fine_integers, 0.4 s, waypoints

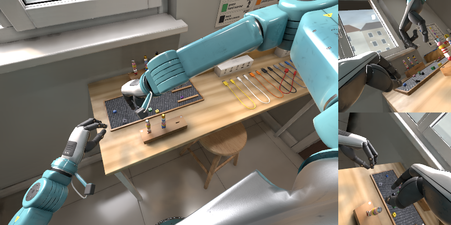R 489 -102 120, 2 3 -100, 93 38 3, 12, tips 15 28 124, 15 66 126, 6 43 74. L 519 21 55, 50 -64 -59, -54 30 -79, 2, tips 15 -38 124, 21 -55 125, 4 -56 125. Base. Camera 165 -36 524, 52 -29 -80, -49 -87 0
48867,-10183,11963,17517,26050,637,1169,1504,2796,12436,1538,6602,12556,629,4328,7413,51907,2150,5499,-11550,23785,-13197,243,1476,-3805,12420,2103,-5532,12534,424,-5563,12536,0,0,0

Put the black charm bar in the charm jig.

54108,-8235,10163,10814,29312,1391,1157,1524,2829,12440,1486,6614,12549,665,4335,7409,51929,2147,5500,-11552,23784,-13194,234,1464,-3850,12425,2103,-5550,12541,427,-5591,12488,12,-20,0
